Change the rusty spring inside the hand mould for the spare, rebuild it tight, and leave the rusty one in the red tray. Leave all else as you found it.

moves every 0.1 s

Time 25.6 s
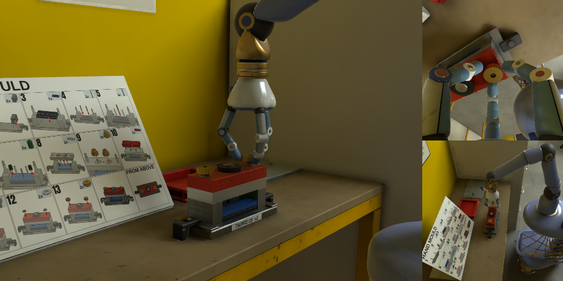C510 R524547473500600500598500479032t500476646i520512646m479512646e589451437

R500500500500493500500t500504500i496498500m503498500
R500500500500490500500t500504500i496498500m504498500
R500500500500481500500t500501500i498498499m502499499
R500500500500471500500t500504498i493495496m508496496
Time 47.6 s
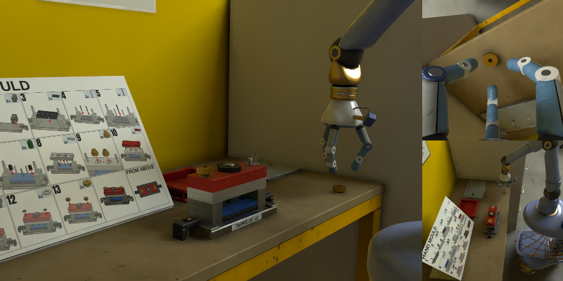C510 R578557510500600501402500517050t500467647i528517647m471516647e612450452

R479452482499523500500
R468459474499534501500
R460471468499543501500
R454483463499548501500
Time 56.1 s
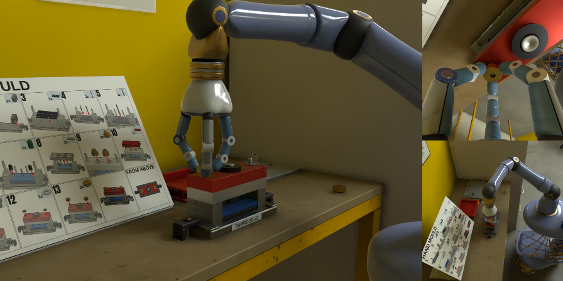C510 R502547448500600500591500458024t500480646i517510646m483510647e574488487

Rm514492493
hold
Rt500508497i490493495m510494495
R500499500500503500500t500503499i496498498m504498498
R500499500500509500500t500499500i501500500m499500500
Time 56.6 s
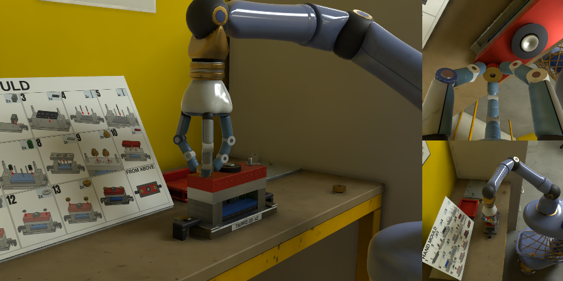C510 R502547448500600500589500455025t500480647i518510647m482511647e575488487

R500499500500528500500t500499500i501501500m499500500
R501499500500547500500t500498500i501501500m498500500e504486492
R501500500499556500500t500498500i501502500m498500500
R500500500499558500500t500496500i503502500m497501500
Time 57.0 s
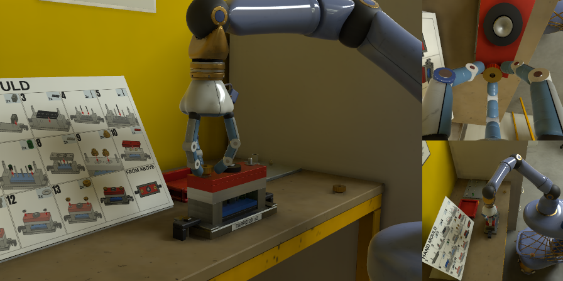C510 R502547448500600500538500408030t500477647i520512647m480511647e576483483

R500499500499558500500e504482488
R500499500499558500500t500498500i502501500
R500500501499557500500
R500500500499557500500e504484485
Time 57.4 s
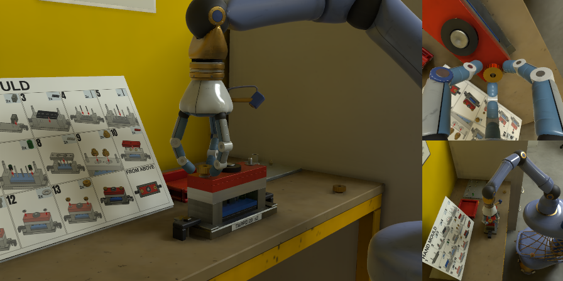C510 R502547448500600500452500412035t500474647i522513647m478512647e578474477

R500499500499558500500
R500499500499557500500e503486484
R500499500500557500500
R500500500500557500500
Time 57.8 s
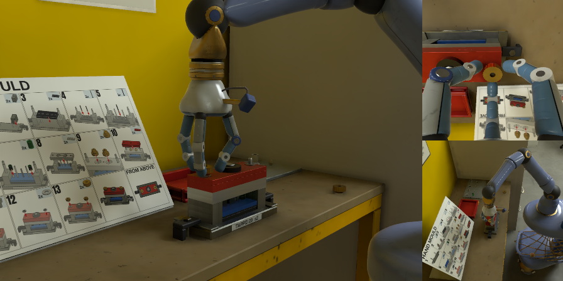C510 R502547448500600500402500481035t500474647i522513647m478512647e579468469

R501500500499558500500e502488484
R501499500499558501500
R500499500499557501500
R500499499499557500500e500492484
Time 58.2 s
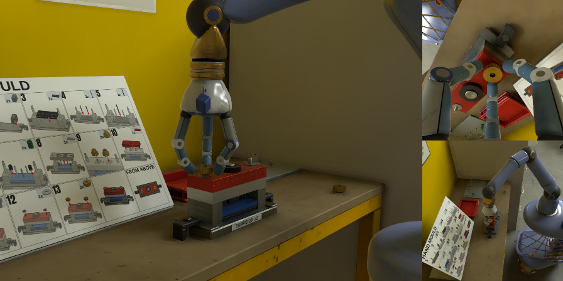C510 R502547448500600500423500564035t500474647i522513647m478512647e580462461

R500500500499557500500
R500500501500557500500
R500499500500557500500e500494486
R500499500500558500500
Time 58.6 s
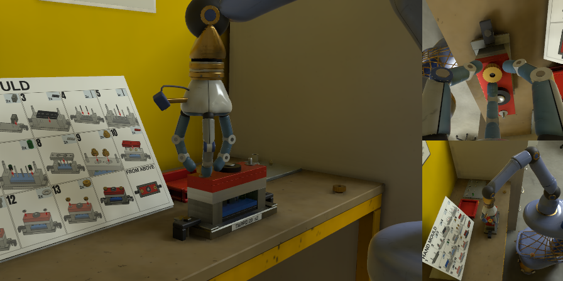C510 R502547448500600500500500600035t500474647i522513647m478512647e580459455

R500500500499558501500
R500500499499557501500
R501499500500557500500e500497490
R500499500500554500500
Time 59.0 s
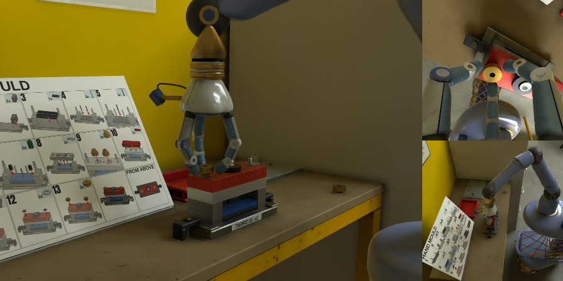C510 R502547448500600500577500563035t500474647i522513647m478512647e579458449

R500500500500542500500
R500500500500529500500
R500500500500523500500
R500499499499522500500
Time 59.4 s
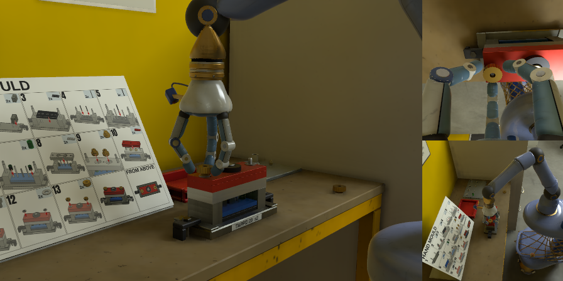C510 R502547448500600500597500522035t500474647i522513647m478512647e579457446

R500500500500521500500e499497486
R500500500500514500500e498497483
hold
hold
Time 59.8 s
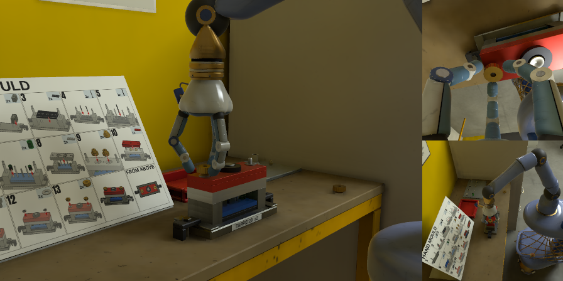C510 R502547448500600500600500505035t500474647i522513647m478512647e578456441

hold
R500500500500498500500t500503500i498499500m502499500
R501500500500496500500t500506500i495497500m505497500
R501500500500493500500t500506500
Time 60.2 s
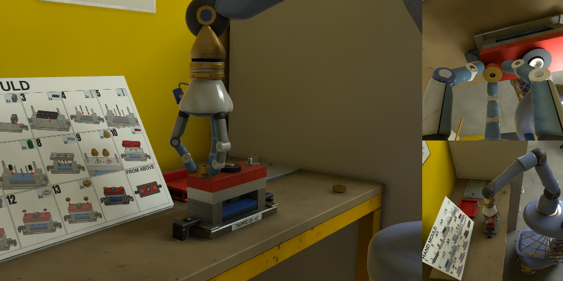C510 R502547448500600500600500510029t500478647i520511647m481511647e578456442

R500499500500490500500t500506500i495497500m505497500
R500500500501481500500t500501499i499499499
R500500500501471500500t500506497i494496497m507497497
R500500500500459500500t500510495i489493494m512494493
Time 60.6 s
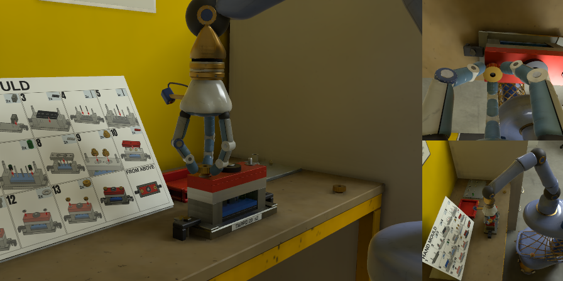C510 R502547448500600500590500544026t500479647i518511647m482510647e579456442

R500500501500450500500t500513494i485491492m515492491
R500499500501446500500t500512495m515492492
R500499500501445500500i487491493
R500499500500446500500e501503513
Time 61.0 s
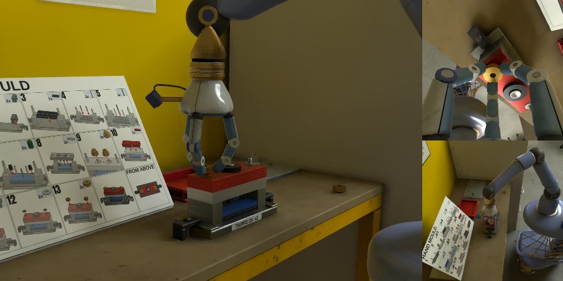C510 R502547448500600500529500596024t500480646i517511646m483510646e579457446

R500499501500446500500
R500499501500445500500
R500499500501445500500
R500499500501446500500
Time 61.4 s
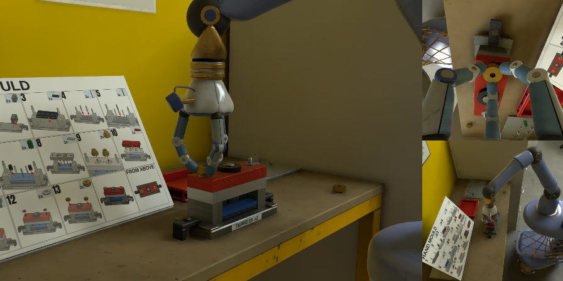C510 R502547448499600500448500586024t500480647i517510646m483510646e580458451

R500499500501446500500e500505515
R500499500501445499500
R500499500500445499500
R500499500500445500500
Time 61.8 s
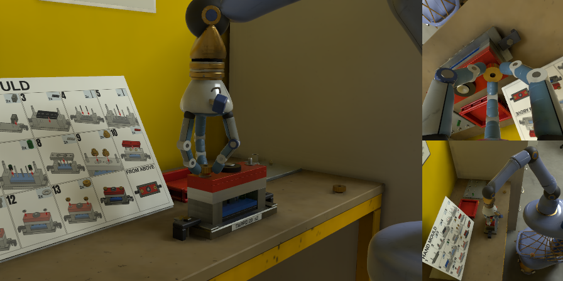C510 R502547448500600500402500518024t500480647i517510646m483510646e580460457

R500499500500446500500
R500499500501446500500e499509517
R500499500501445500500
R500499500501445500500
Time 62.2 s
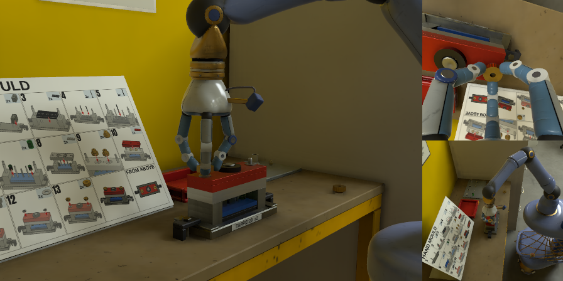C510 R502547448500600500421500439024t500480647i517510646m483510646e580464464

R500499500501445500500
R500499500500446500500e498513519
R500499500500446499500
R500499500501446500500
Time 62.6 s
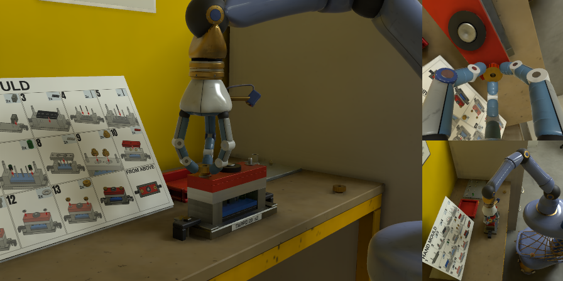C510 R502547448500600500491500400024t500480647i518510646m483510646e579469472

R500499500501446500500e498515516
R501499500501445500500
R500499500500446500500
R501500500500446500500e496518515
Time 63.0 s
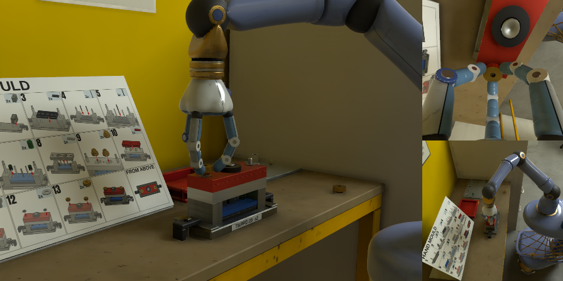C510 R502547448500600500568500427024t500480647i517510646m483510647e578476478

R501500500501449500500
R500499500501469500500
R500499500500489500500
hold
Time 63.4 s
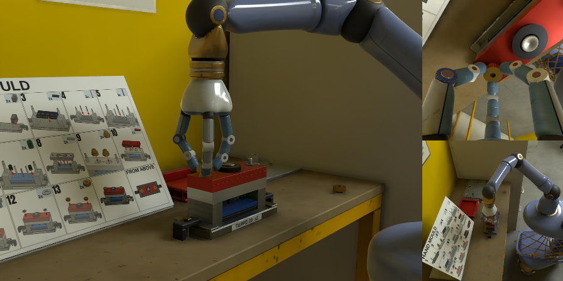C510 R502547448500600500591500459024t500480647i517510646m483510647e577480482

hold
R500500500500503500500t500508497i490493496m511494495
R500500500500510500500t500503499i497498499m504498499
R500499500500529500500t500499500i500501500m499500500
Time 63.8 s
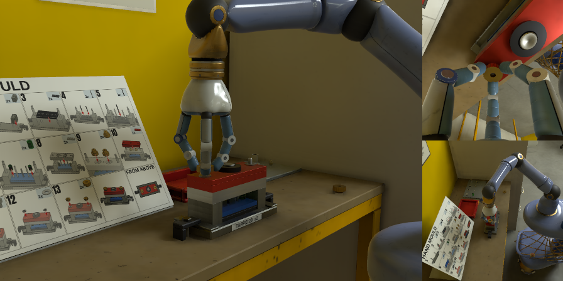C510 R502547448500600500585500447025t500480647i519510647m483511647e577480481

R500500500500547500500t500499500i500501500m498500500e503487490
R500500500499556500500t500498500i501501500m498500500
R500500500499558500500t500498500i501501500m498501500
R500499500499557500500t500496499i503502499m497501499
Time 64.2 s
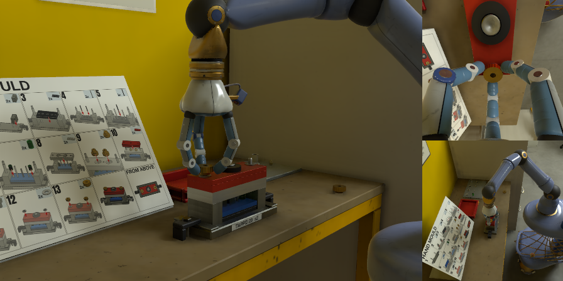C510 R502547448500600500517500401030t500477647i520511647m480511647e578473475

R500499500499557500500i502502499e503485484
R501499500500558500500t500498500m498501500
R500500500500558500500
R500499500499558500500e502489484
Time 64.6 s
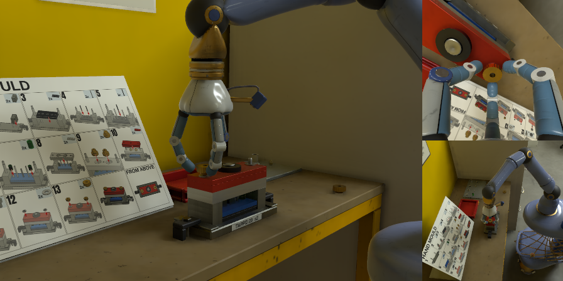C510 R502547448500600500434500425035t500474647i522513646m478513647e579466467

R500499500499557501500
R500500500499557500500
R500500500499557500500
R500499500500558500500e501492486
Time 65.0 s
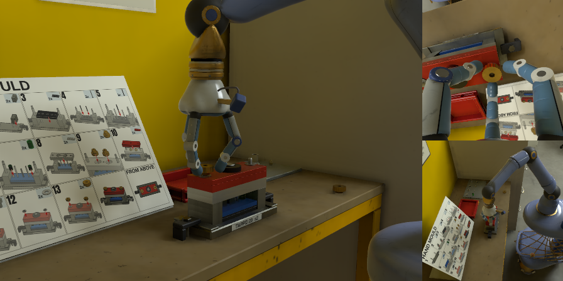C510 R502547448500600500400500503035t500474647i522513646m478513647e580462460

R501499500500557500500
R500500500499557501500
R500500500499557501500
R501499500499557500500i500500501
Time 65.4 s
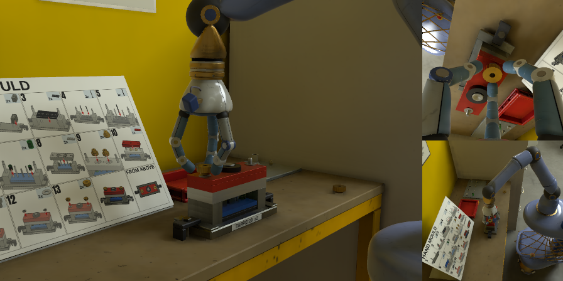C510 R502547448500600500439500579035t500474647i522513646m478513647e580459453

R500499500499557500500
R500500500500557500500e499498490
R500500500500557500500
R500500500499558500500
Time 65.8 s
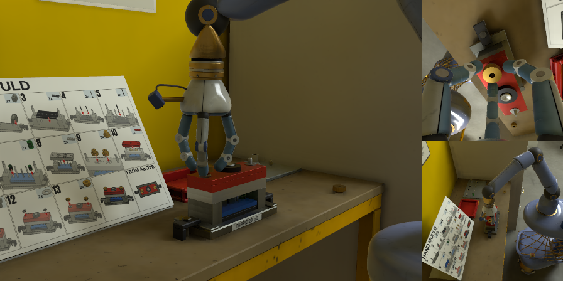C510 R502547448500600500522500598035t500474647i522513647m478513647e579457448

R500499500499558501500
R500499500500558500500
R500500499500557500500
R500500500500557500500
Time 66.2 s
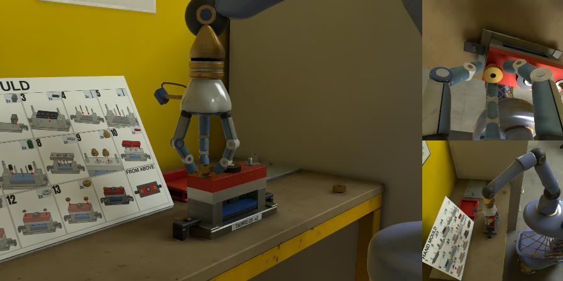C510 R502547448500600500589500545035t500474647i522513647m478513647e579456443

R501499500500553500500
R500499500500533500500
R500500500500511500500
hold
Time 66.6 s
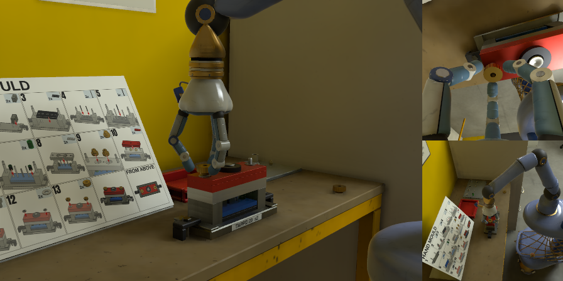C510 R502547448500600500600500505035t500474647i522513647m478513647e578456440

hold
R500500500500498500500t500503500i497498500m503499500e501500504
R500500500500496500500t500505500i495497500m505498500
R500500500500493500500t500505500i495497500m505497500
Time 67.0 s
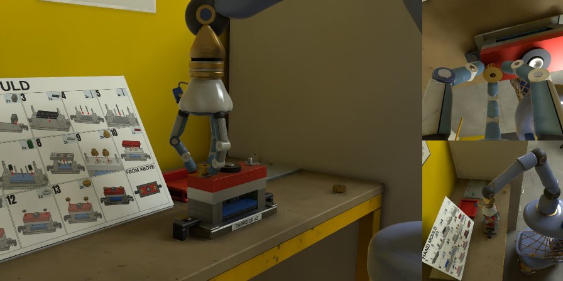C510 R502547448500600500600500510029t500478647i519512647m481512647e578456441

R500500500500490500500t500505500i495497500m505497500
R500500500500481500500t500501500i498498499m501499500
R500500500500471500500t500505498i493495496m507497497
R500500500500459500500t500508496i489492494m511495494
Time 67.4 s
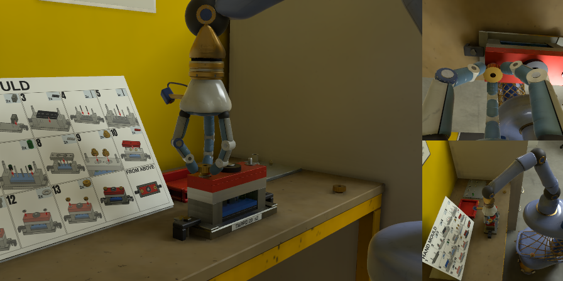C510 R502547448500600500590500544025t500480647i517511647m482510647e578456442

R500499500501450500500t500509496i488492494m513494494
R500499500501447500500t500509495i488491493m513494493
R500499500500446500500t500510496i487490493m515494493e502502512
R500499501500445500500t500510496
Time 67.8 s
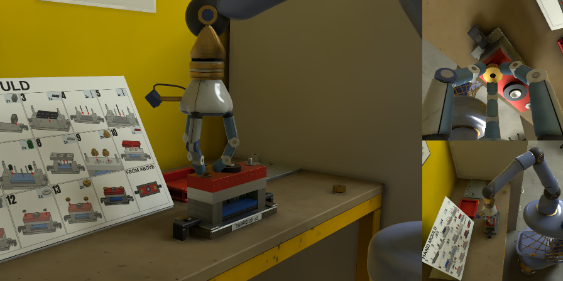C510 R502547448500600500529500596024t500480646i517511647m482510646e579457446

R500499501500445500500
R500499500501446500500i487491493
R500499500501446500500
R500499500500445500500e501505514
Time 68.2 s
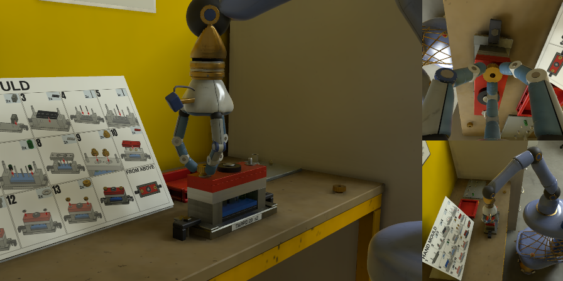C510 R502547448500600500448500585024t500480646i517510647m482510646e580458450

R500499500500445500500
R500499500501446500500
R500499500501446500500
R500499500501446499500e499507517
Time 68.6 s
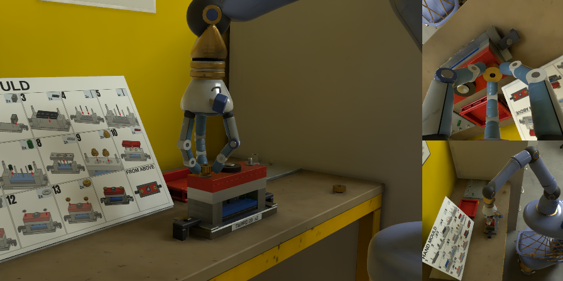C510 R502547448500600500402499519024t500480646i517510647m483510646e580460456

R500499500501445499500
R500499500500446500500
R500499500500446500500
R500499500501445500500e499511518
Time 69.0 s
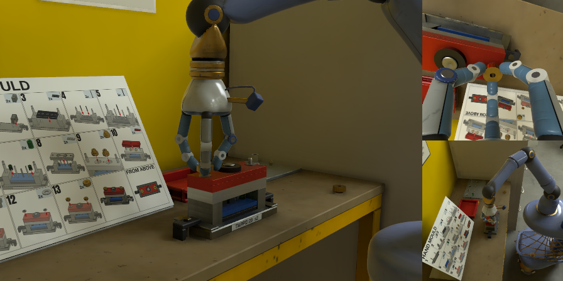C510 R502547448500600500420500440024t500480647i517510647m483510646e580463464

R500499500501445500500
R500499500500446500500
R500499500501446500500
R500499500501446500500e497515517
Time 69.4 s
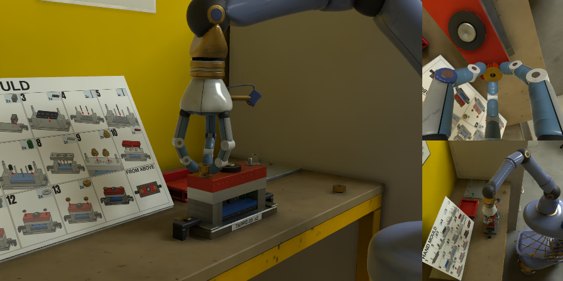C510 R502547448499600500491500400024t500480646i517510647m483510646e579469471

R500499500501445499500
R500499500500445500500
R500499500500445500500
R500499500501446500500e495517515
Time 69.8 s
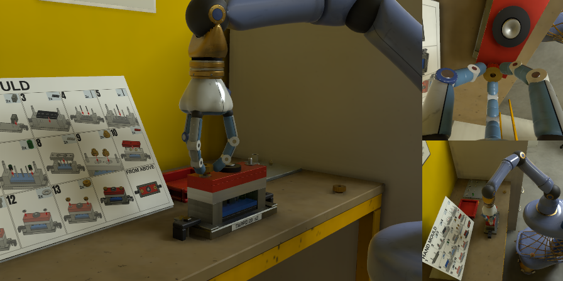C510 R502547448500600500569500427024t500480646i517510647m483510646e578476478

R500499500501450500500
R500499500500468500500
hold
Rt500508496i489492494m512496494
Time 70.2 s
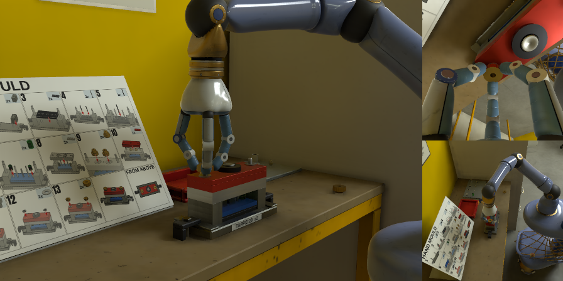C510 R502547448500600500591500458024t500480646i517510647m483510646e576480482

Rt500507497i491493496m510497496
Rt500505498i493495497m508498497
R501499500500503500500t500502499i497498499m503499499
R501500500500509500500t500499500i500500499m500499500
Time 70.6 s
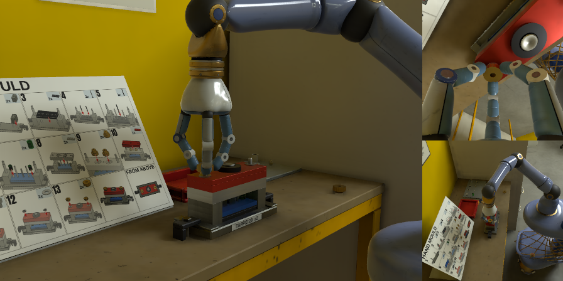C510 R502547448500600500589500455026t500479647i518510647m482511647e577480482

R500500500500528500500t500499500i501501500m499500500
R500499500500547500500t500499500i501501500m498500500e504487489
R500499500500556500500t500498500i501502500m498501500
R500500500499558500500t500496500i503502500m496502500
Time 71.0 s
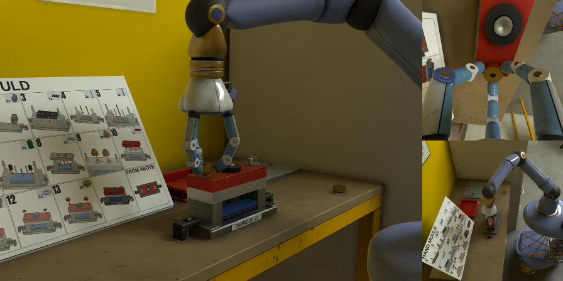C510 R502547448500600500538500408030t500477647i520512647m480512647e578475477

R500500500499558501500i503502500m497502500
R500499500499557500500t500498500m498501500e504485484
R501499500499557500500
R500500500500557500500e502487484
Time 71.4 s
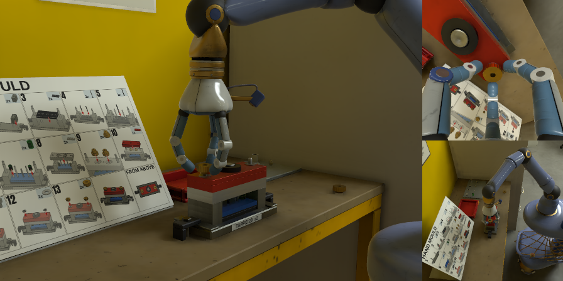C510 R502547448500600500452500412036t500474647i523513647m478513647e579467469

R500499500500557500500
R500500500499557500500
R500500500499558501500
R500499500499558500500e501492484
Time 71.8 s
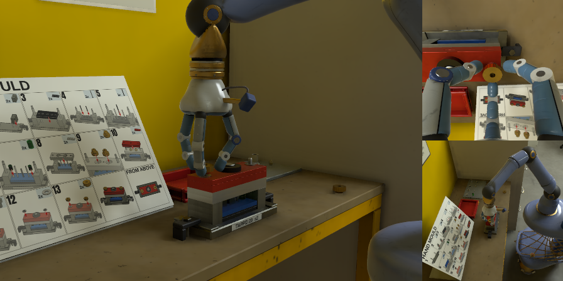C510 R502547448500600500402500481036t500474647i523513647m478513647e580462461

R500499500499557500500
R500499500500557500500
R501500500500557500500
R500500500499558501500e501495488
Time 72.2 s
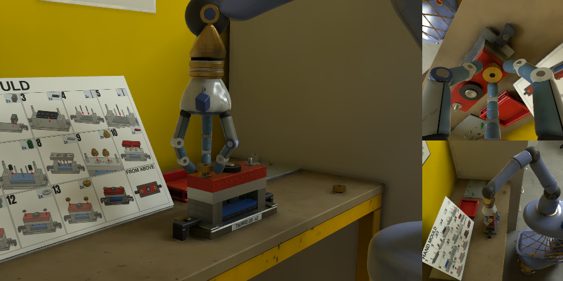C510 R502547448500600500423500564036t500474647i523513647m478513647e580459454

R500499500499557501500
R500499500499557500500
R500500500500557500500
R500500500500557500500
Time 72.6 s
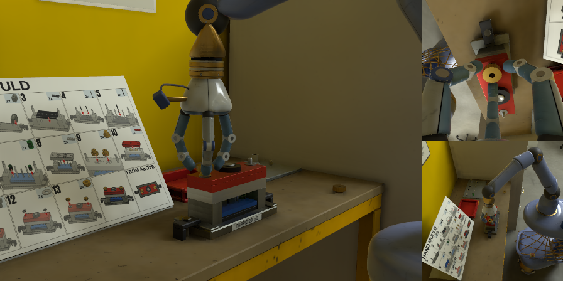C510 R502547448500600500500500600036t500474647i523513647m478513647e579458449

R501500500499557500500
R501499500499558501500e500497492
R500500500500558500500
R500500500500558500500
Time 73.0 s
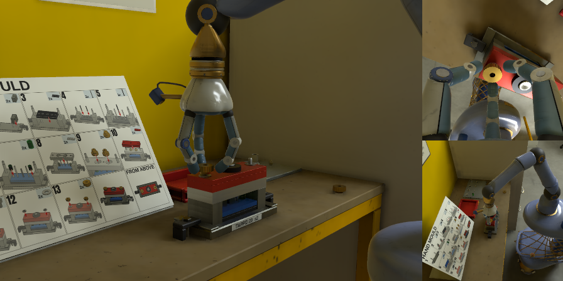C510 R502547448500600500577500563036t500474647i523513647m478513647e579456444

R500500500500557500500
R500499500500553501500
R500499500500533501500
R500500500500511500500
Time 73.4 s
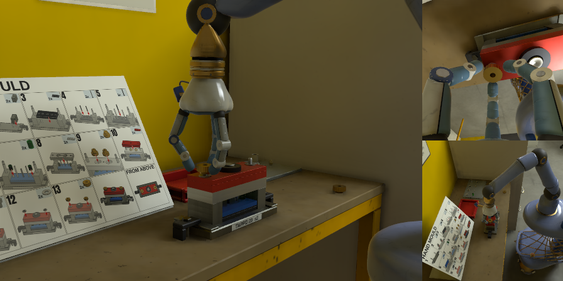C510 R502547448499600500600501506036t500474647i523513647m478513647e579456440

R500500500
hold
Rt500503500i497498500m503498500
R500500500500498500500t500506500i495497500m505497500
R500500500500496500500i495497500
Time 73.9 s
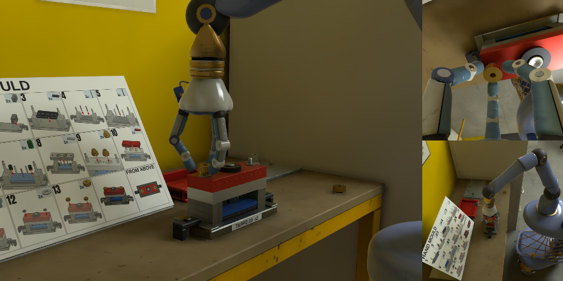C510 R502547448500600500600500507031t500477647i521512647m480512647e578456441

R500500500500493500500t500506500i495497500m505497500
R500500500500490500500t500501499i498499499m502499499
R500500500500482500500t500505497i493495496m507496496
R501500500500471500500t500509495i488492493m513493493
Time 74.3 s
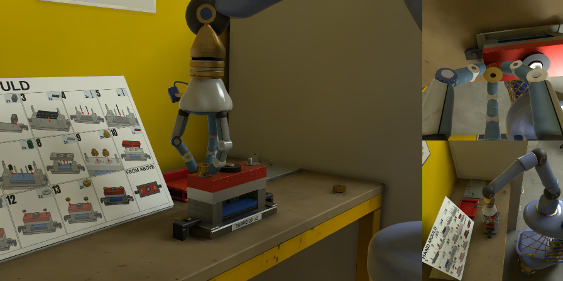C510 R502547448500600500597500524026t500480647i518511647m481510647e579456441

R500499500500459500500t500512495i486491492m515492492e502502510
R500499500501450500500
R500499500501446500500
R500499500501445500500
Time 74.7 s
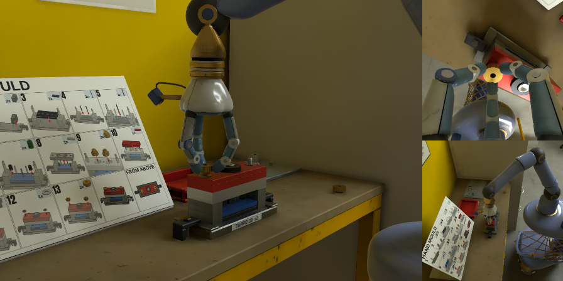C510 R502547448500600500557500582024t500481646i517511646m482510646e579457445

R500499501500446500500
R500499501500445500500
R500499500501446500500e501503513
R500499500501445500500
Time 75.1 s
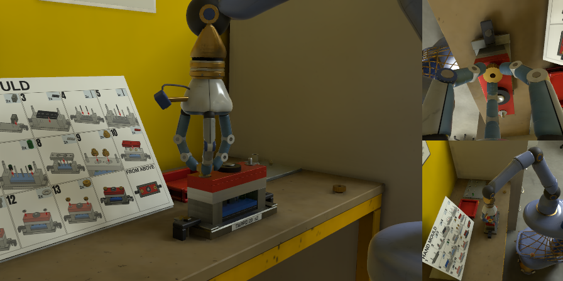C510 R502547448500600500477500597024t500481646i517511646m482510646e580458450

R500499501501445500500
R500499501501446500500
R500499500501446499500
R499499500500445499500e499507516
